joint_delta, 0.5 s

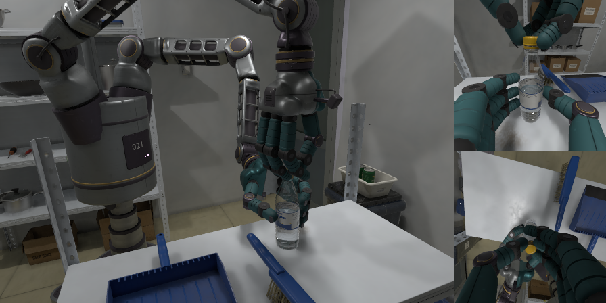R joints -23 63 -42 68 19 57 112, 848 -181 224, 0 0 -100, -53 -85 0, 12, tips 0 -20 230, 37 -4 228, 0 20 234, -37 15 235. L joints 15 83 13 91 -60 -51 75, 828 -164 94, 62 -76 -17, -77 -63 1, 52, tips 0 43 232, 37 -37 233, 0 -37 233, -37 -38 233. Torso joints 230. Camera 994 -821 471, -43 85 -29, 90 44 -5

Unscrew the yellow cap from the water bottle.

R510491526499472494398488t500524488i500500501m500481492r500480492 L499499497493479506519485t500469490i500513497m500515496r500516496
